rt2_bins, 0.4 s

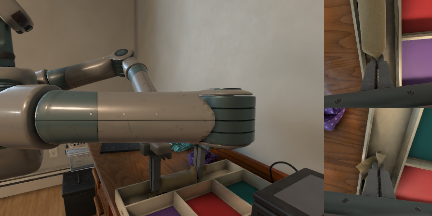R 626 -224 51, -3 0 -100, -1 -100 0, 3. L 442 -214 52, 2 0 -100, 0 -100 0, 4. Base. Camera 159 -708 423, 52 84 -18, 85 -52 2

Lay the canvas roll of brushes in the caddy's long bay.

0 128 126 119 128 128 128 253 128 126 119 128 128 128 255 128 128 128
